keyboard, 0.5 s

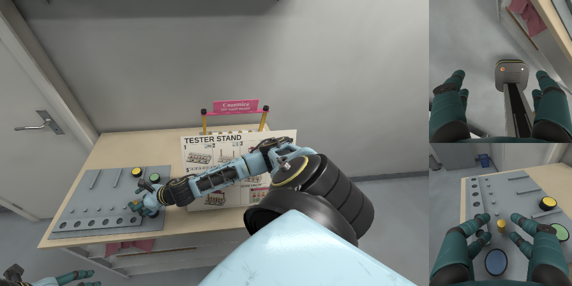R -277 589 297, -82 55 15, 18 0 98, 32, tips 19 -24 131, 19 24 131, -19 24 131, -19 -24 131. L -350 547 13, 0 100 0, 64 0 77, 112, tips 19 66 131, 19 -66 131, -19 -66 131, -19 66 131. Base. Head -50 45. Camera 666, 0 70 71, 100 0 0

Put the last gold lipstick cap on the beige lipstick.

R> a21 f14 w5
